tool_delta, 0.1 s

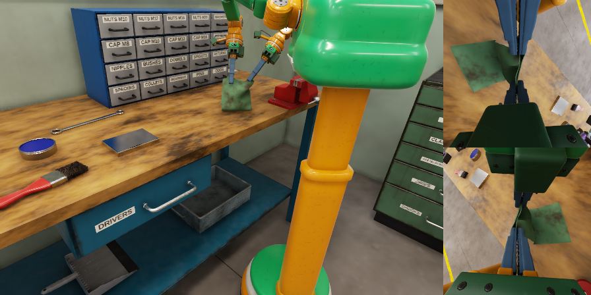R 123 279 1083, -57 75 -34, 9 47 88, 2. L 49 291 1087, -4 88 -47, -2 -47 -88, 3. Camera 1293, 2 48 88, 100 -4 0

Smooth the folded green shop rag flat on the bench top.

R500511501509502506498 L496491501492498497497
